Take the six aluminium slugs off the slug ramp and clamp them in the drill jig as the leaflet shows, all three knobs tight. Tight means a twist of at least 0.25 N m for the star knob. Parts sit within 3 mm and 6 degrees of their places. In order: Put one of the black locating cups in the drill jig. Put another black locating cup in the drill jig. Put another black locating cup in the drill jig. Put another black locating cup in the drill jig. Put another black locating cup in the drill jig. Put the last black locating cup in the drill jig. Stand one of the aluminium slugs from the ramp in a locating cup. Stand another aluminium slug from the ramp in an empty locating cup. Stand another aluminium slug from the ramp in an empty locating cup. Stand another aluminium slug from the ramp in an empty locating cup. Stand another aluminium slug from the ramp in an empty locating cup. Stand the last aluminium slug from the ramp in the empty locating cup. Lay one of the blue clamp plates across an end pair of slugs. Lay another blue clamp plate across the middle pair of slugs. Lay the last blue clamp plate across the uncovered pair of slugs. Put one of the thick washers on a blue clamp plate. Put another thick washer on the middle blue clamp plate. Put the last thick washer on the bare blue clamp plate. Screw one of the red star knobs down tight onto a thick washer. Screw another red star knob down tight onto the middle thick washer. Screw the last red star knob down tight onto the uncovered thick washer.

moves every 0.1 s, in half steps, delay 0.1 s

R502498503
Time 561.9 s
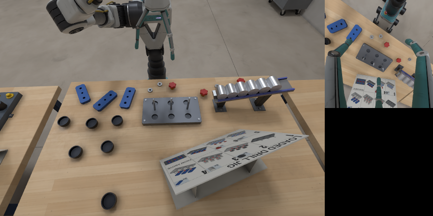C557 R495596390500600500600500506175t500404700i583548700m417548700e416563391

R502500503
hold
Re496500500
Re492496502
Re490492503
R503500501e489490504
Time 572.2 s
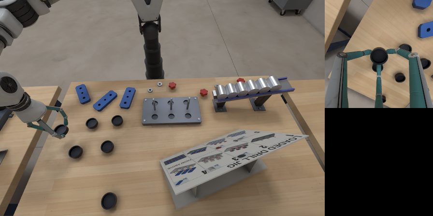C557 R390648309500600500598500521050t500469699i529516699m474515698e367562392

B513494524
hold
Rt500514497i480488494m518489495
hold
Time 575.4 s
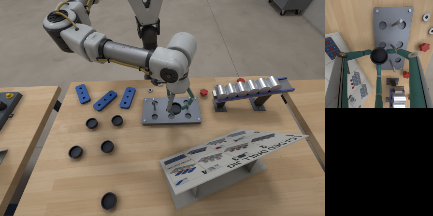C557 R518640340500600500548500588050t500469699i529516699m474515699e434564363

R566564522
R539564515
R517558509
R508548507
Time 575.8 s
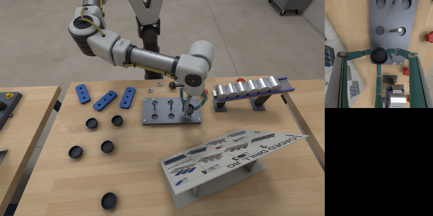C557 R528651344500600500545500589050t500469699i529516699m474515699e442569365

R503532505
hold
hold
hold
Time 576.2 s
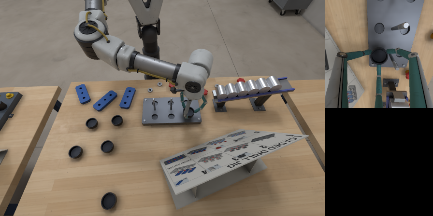C557 R529656344500600500545500589050t500469699i529516699m474515699e443571365

hold
hold
Rt500513497i480489494m516488495
R501498502
hold
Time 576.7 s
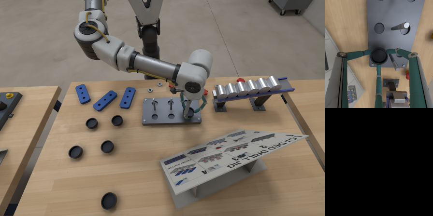C557 R529656344500600500545500589050t500468699i528516699m473514699e443572365

Rt500515497i480488494m518489494
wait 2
R504506502
R505514501
R505520501
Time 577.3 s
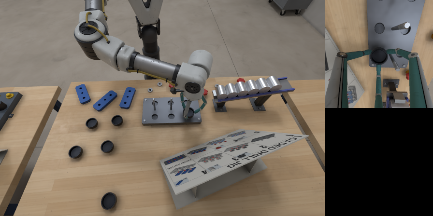C557 R529657344500600500545500589050t500468699i528516699m473514698e443572365

R505520504
R504518502
R502516503i481487494m519490494
R502514503
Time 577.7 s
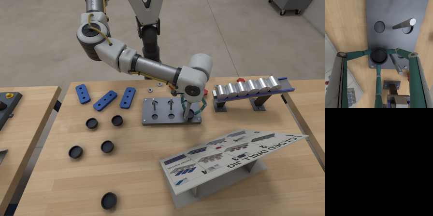C557 R530660344500600500545500589050t500468699i529515699m474514698e444574366

R502512503t500516496i479488494
hold
hold
R501502502t500513498i484491496m514492496
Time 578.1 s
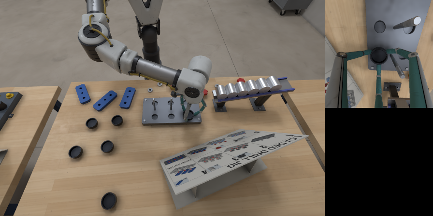C557 R530662344500600500545500589050t500468699i529515699m474515698e444574366

R501500502500502500500t500504499i494497499m505497499
Rt500499500i501500500m499500500
R502494503500500500500t500499500i501500500m499501500
R499470503t500498500i501501500m499501500
R497436502t500498500i502501500m498501500
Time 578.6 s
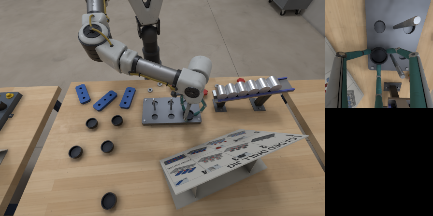C557 R530662344500600500546500589054t500466699i531516699m472516698e444574366

R491396501t500495500i504503500m495503500
R483370498t500489501i509506501m489506501
R463354500t500485501i513508501m486509501
R441350502t500484500i514509500m484509501e439418487
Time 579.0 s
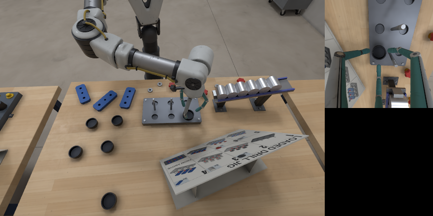C557 R528647343500600499545500589073t500456700i538521700m463521699e440565364

R407366503e409426490
R378392501e385446497
R353434497e361470507
R338470492i501501500
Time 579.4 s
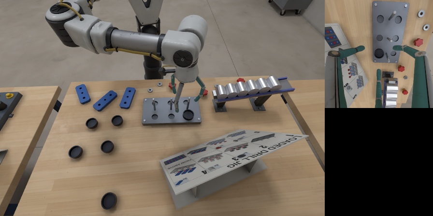C557 R514627343501600499545501589101t500443699i549528699m451528700e423556363

R333508491
R334532490
R339550494
R342560494
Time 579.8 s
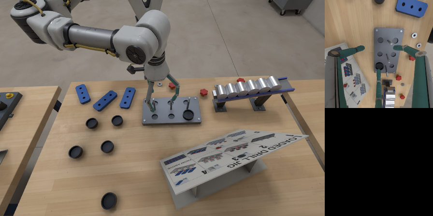C557 R488628341501600499545500589101t500443699i550529699m451528700e399557367

R343566496
R343570496
R345572495
R352572496
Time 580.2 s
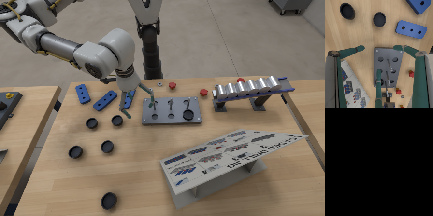C557 R463639339501600500545500589101t500443699i550529699m451528700e379561377

R372568498
R394564504
R427562505e457508537
R455558505e475510524
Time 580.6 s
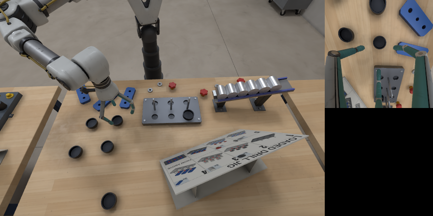C557 R443650338501600500545500589101t500443699i550529699m451528700e367564386

R478542506
hold
hold
hold
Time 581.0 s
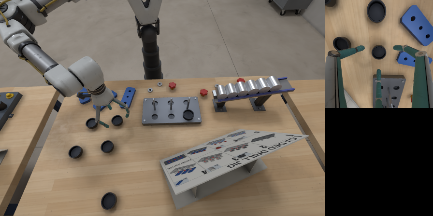C557 R438656339500600500545500589101t500443699i550529699m451528700e366565387

hold
R503522501t500503500i497498500m502499500
R504542502t500509500i492496500m507496500
R504554502t500512500i489494500m510494500
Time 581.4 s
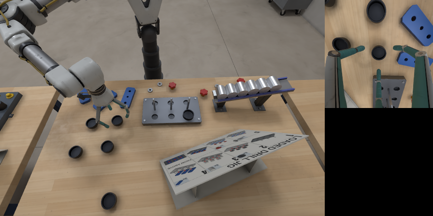C557 R438659339500600500545500589094t500447699i546527699m453527700e366566387

R504546502t500512500i489494500m510494500
R502530503t500512500i490494500m511494500
R503516505500502500500t500512500i490494500m511494500
Rt500504500i496498500m505498500
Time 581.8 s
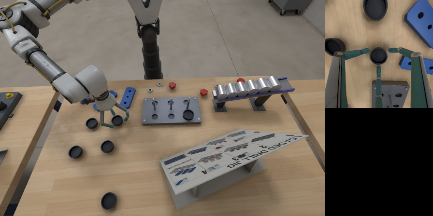C557 R439665339500600500545500589061t500464699i532519699m468518700e367568387

R504500502500500500500t500507499i490494498m510495498
R504498502t500517496i479488494m521488494
R504496502t500527492i468481488m532481488
R505484504t500523494i473484491m526484491
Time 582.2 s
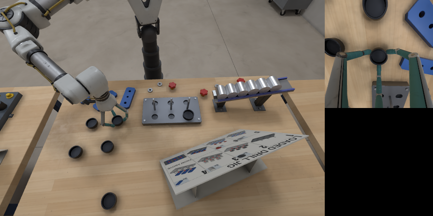C557 R439666339500600500546500589050t500468698i527516698m473516699e368569386

R505466504t500520495i474484492m525485492
R504440502t500519495i475485492m524485492
R501424502i476485492
R501434502t500518496i477485493m523485493
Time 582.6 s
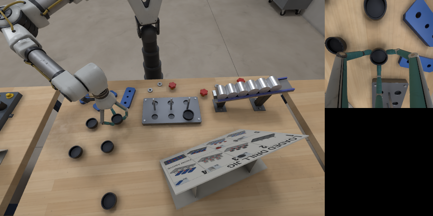C557 R439659339500600500545500589050t500469698i527516698m473516699e367567387

R499458503
Ri477486493m523486493
hold
hold
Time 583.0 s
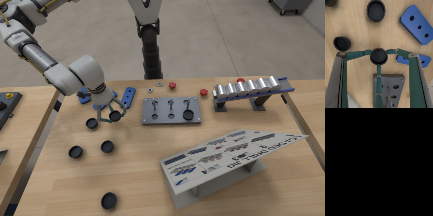C557 R439655339500600500545500589050t500469698i527516698m473516699e366565387

hold
R526492529
R554490557
R584486585t500517496i477487493m522486493e521498481
R603484602498502501500
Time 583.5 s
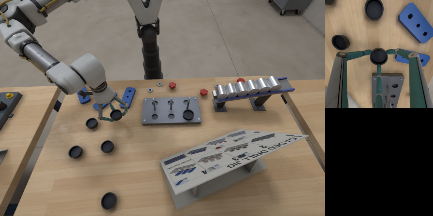C557 R443654343500600500546500589050t500469698i527516698m473516699e367565386

R620480611500504500500
R629478615500504500500
R633480615500506500500
R634482612
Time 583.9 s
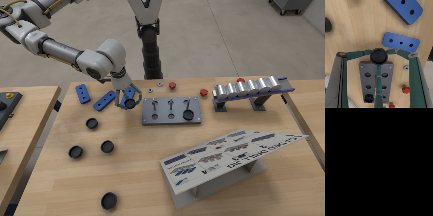C557 R461652360500600499547501588050t500469698i527517698m473516699e377566379

R638480603502506499500e612514442
R642476589
R653474564502506499500
R660474541
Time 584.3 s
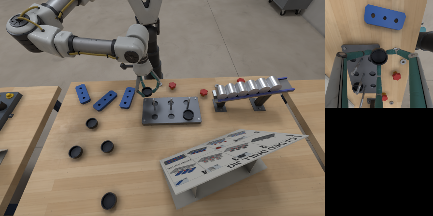C557 R482649375500600500550500587050t500469698i527517698m473516699e397569369

R664472504500504500500
R661470471500504500500
R654476443
R643490431499504498500
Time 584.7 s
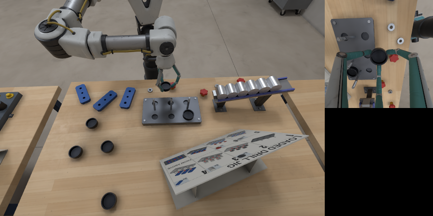C557 R504646377499600500551500586050t500469698i527517698m473516699e417569365

R619510438
R592528451
R559544470
R534554483
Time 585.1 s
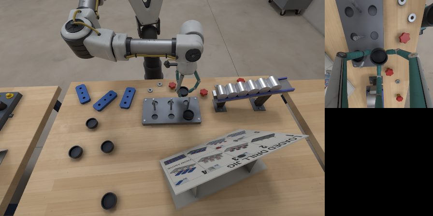C557 R526647367499600501553500585050t500469698i527516698m473516699e438571365

R516554491
R507548496
R503530498
Ri478485493
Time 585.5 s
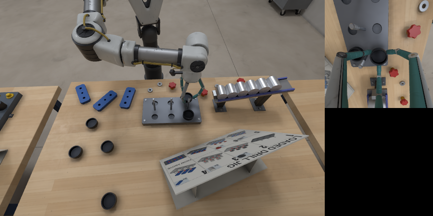C557 R529656365500600500553500585050t500469698i527516698m473516699e440575366

hold
hold
hold
R502504503
R502512503
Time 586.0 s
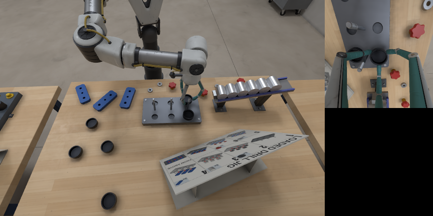C557 R529657365500600500553500585050t500468698i527516698m473516699e440575366

R502518503
R502518503i477487493
R502518503
R502516503
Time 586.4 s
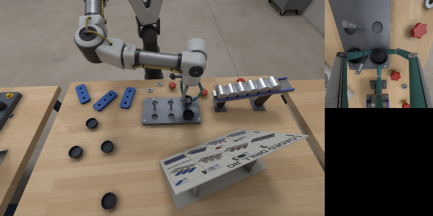C557 R529660365500600500553500585050t500469698i527516698m473516699e440577366

R502516503
R503514501
R503506501
Rt500518496i476486493m522486493
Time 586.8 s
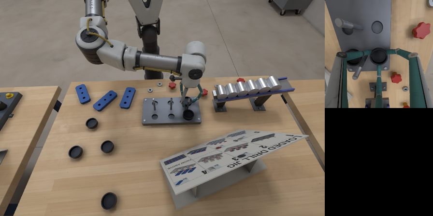C557 R529662365500600500553500585050t500468698i527516698m474516699e440578366

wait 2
Rt500509498i488493497m511493497
R502502503500502500500t500499500i500500501m500500501
Ri501500500m499500500
R502494503500500500500t500499500i501501500m499501500
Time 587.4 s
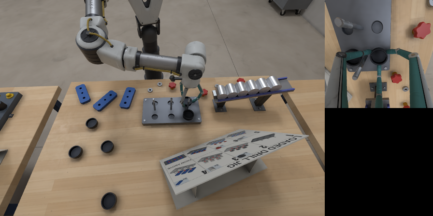C557 R529663365500600500553500585053t500466698i529517699m473517699e441578367

R499468503t500499500i501501500m498501500
R497434502t500498500i502501500m498501500
R489394497t500491500i507504500m492504500e485440486
R477370492498498501500t500485501i512507501m487507501
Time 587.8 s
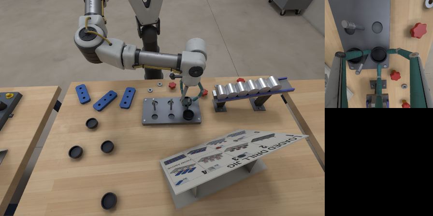C557 R529655365500600500553500585062t500462698i532519699m469519699e439574366

R460354479t500483501i515509501m484508501
R437354467t500487500i513507500m487507500
R409372446501498502500t500493500
R384398431501496502500
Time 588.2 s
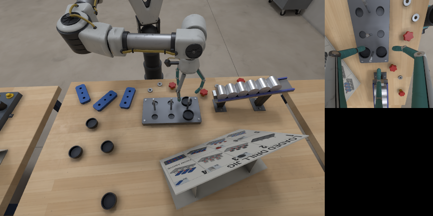C557 R520633360500600499552501585100t500443699i548528699m452528699e431562363

R362434418
R352466412501496502500m499500500
R349498412501496502500
R355520413501496502500
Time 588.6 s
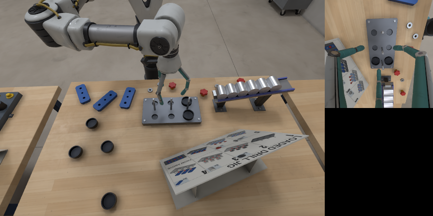C557 R498626346500600500550500586101t500443699i549528699m451528699e411558364

R357540412500496500500
R356552410500496500500
R354560411498496501500
R353562414498496501500
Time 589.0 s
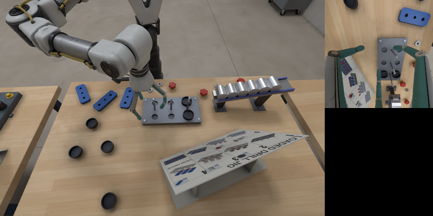C557 R479632333501600500549499587101t500443699i549528699m451528699e399560368

R356560419498496501500
R357556421498496501500
R360556422
R364558421498496501500
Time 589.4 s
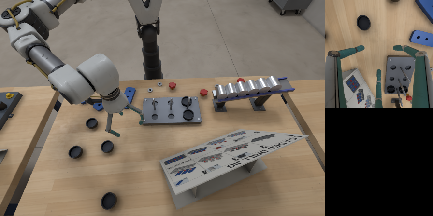C557 R454643318500600500546500589101t500443699i549528699m451528699e385564374

R380560429
R399560438
R428560456
R456556472
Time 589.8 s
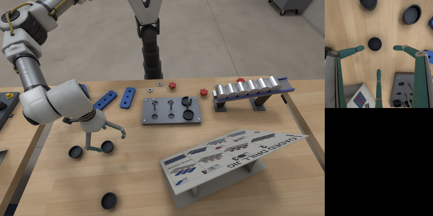C557 R437653307501600500545499589101t500443699i549528699m451528699e382567376

R479540487
hold
hold
hold
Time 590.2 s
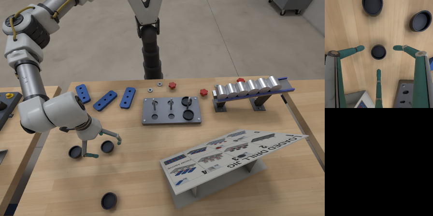C557 R434658305500600500545500589101t500443699i549528699m451528699e382570377

hold
R499518503t500503500i497498500m503499500
R497536502t500509500i492496500m508496500
R497546502t500512500i489494500m511494500
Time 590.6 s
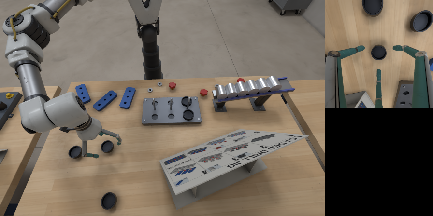C557 R433660305500600500545500589093t500447699i546526699m454527699e382570377

R498540501t500512500i489494500m510494500
R501524502t500512500i490494500m510494500
R502512503500502500500t500512500i490494500m510494500
R499502503t500501500i499499500m501499500
